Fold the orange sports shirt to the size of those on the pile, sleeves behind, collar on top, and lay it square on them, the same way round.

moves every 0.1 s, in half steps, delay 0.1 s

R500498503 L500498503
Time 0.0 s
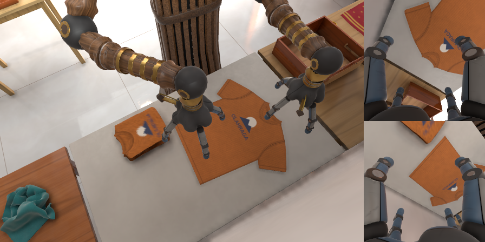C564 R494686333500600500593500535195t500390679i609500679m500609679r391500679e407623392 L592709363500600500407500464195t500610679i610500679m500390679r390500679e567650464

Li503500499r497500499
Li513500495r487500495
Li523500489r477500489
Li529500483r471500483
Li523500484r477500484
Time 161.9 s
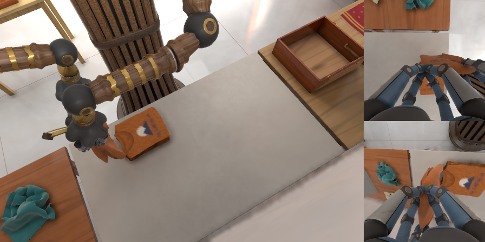C564 R382695356480595477595514472003t500491679i508501679m503514679r484501681e316577332 L401687322470595495409473530002t500512680i508500680m498490680r482499678e502629393

R500512503499500502500 L499512502498500503500
R499508502499500502500 L499508502e501500498
R500504503499500502500 L500504503
R500502503 L503502502
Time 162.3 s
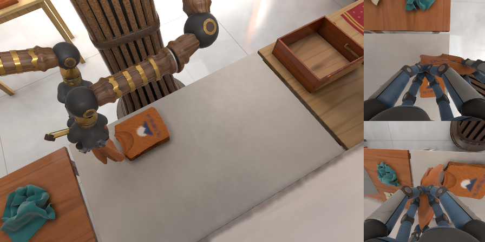C564 R382697356478595476595515472003t500491679i508501679m503514679r484501681e317579332 L400690322468595494409472530002t500512680i508500680m498490680r482499678e502630394

hold
hold
hold
hold
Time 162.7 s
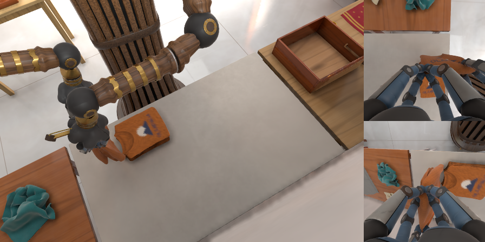C564 R382698356478595476595515472003t500491679i508501679m503514679r484501681e317580332 L400690322468595494409471530002t500512680i508500680m498490680r482499678e502630394

R503498502
R505498504 L505498504
hold
hold
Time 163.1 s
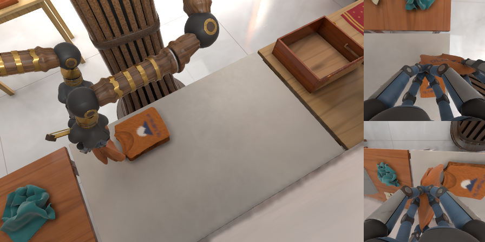C564 R382698356478595476595515472003t500491679i508501679m503514679r484501681e318580332 L401690322468595494409471530002t500512680i508500680m498490680r482499678e503630394

hold
hold
hold
hold
hold
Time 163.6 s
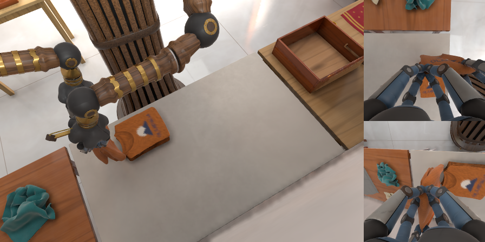C564 R382698356478595476595515472003t500491679i508501679m503514679r484501681e318580332 L401690322468595494409471530002t500512680i508500680m498490680r482499678e503631394

hold
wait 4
L502498504
R502500504 L502500504
R504504505499500502500 L504504505
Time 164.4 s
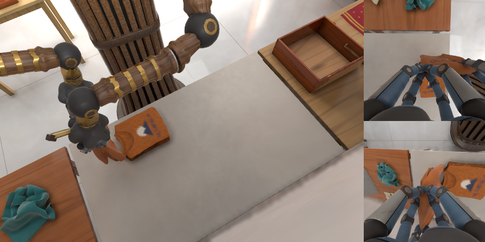C564 R382698356478595476595515472003t500491679i508501679m503514679r484501681e318580332 L401690322468595494409471530002t500512680i508500680m498490680r482499678e503631394

R506506505 L505506506499500502500
R506508505499500502500 L506506505
R505510506498500503500 L508508506498500503500
R507512508 L508512506
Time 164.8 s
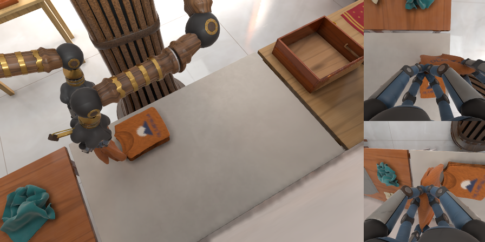C564 R383699356477594476595515472003t500491679i508501679m503514679r484501681e319582332 L402692322468594494409471530002t500512680i508500680m498490680r482499678e503632395

R511514508498500503500 L508514509498500503500
R511516508498500503500 L511514508
R511516508498500503500 L513516510498500503500
R513516510498500503500e529518494 L513518510498500506500
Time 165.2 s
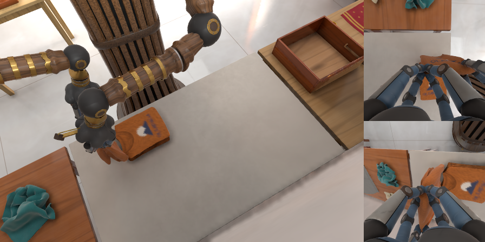C564 R385703357475593474594517472003t500491679i508501679m503514679r484501681e324587331 L403695323466594492410469530002t500512680i508500680m498490680r482499678e505635399

R514518511496500505500 L514520511498500506500
R517518510496500505500 L516518512496500505500
R519518512496500505500 L519518512496500505500e515512524
R519518514497500508500 L519520514496500505500e517514528
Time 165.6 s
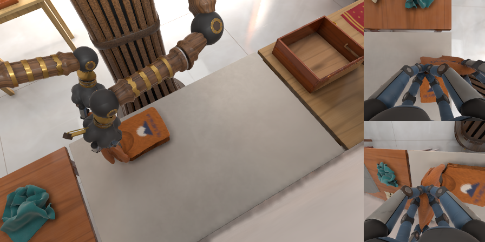C564 R387707359472592472594520471003t500491679i508501679m503514679r484501681e330592330 L406699325462592490411467531002t500512680i508500680m498490680r482499678e508639405

R519518514497500508500 L522520514495500506500e516518532
R524518515495500506500 L525520516497500508500e517520538
R524518515494500508500 L527518518497500508500e517520538
R525518516494500508500 L527520518497500508500e515522541
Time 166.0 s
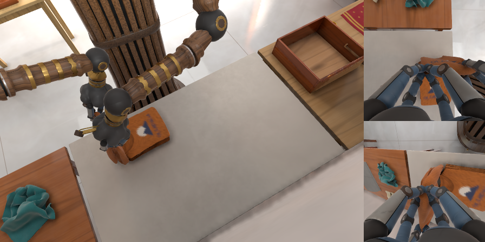C564 R392711361468590470593524471003t500491679i508501679m503514679r484501681e339600331 L411704327458590488413463532002t500512680i508500680m498490680r482499678e512643413

R525518516495500506500 L528520516495500506500e513522542
R525518516495500506500 L528522519495500506500e514520545
R525518516496498509500 L530522520497500508500e514520545
R527518518496498509500 L530522520496500509500e511518546
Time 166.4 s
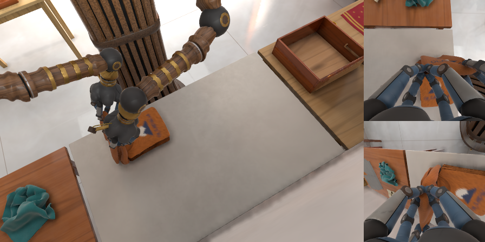C564 R397716364462587467591528470003t500491679i508501679m503514679r484501681e349608332 L417709331453587485415460533002t500512680i508500680m498490680r482499678e515649423

R527520518494500508500 L531524518496500509500t500485492i481500488m502521487r516501491e511518546
R527520518494500508500 L528524519497500508500t500486492i483500489m502519488r515501492e509516544
R525520516494500508500 L528524519497500508500t500485492i481500488m502521487r516501491e507516545
R525520516494500508500 L531522518495500506500t500486492i483500489m502519488r515501492e507512545
